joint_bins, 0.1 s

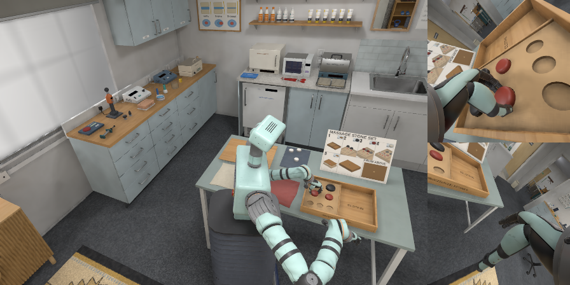R joints 44 74 -43 128 75 -75 66, 453 -214 188, 0 0 -100, 94 35 0, 81, tips 13 -10 103, 18 89 104, 3 90 105. L joints 6 19 -8 119 34 -98 55, 441 260 42, 0 0 -100, -99 -14 0, 38, tips 13 -13 104, 17 -64 105, 3 -63 105. Torso joints 291. Base. Camera -28 -966 1296, -11 81 -57, 99 9 -6

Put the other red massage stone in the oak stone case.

128 128 128 128 128 128 128 255 128 128 128 128 128 128 128 128 128 128 128 128 128 128 128 128 72 128 135 130 128 125 129 128 126 129 128 128 128 128
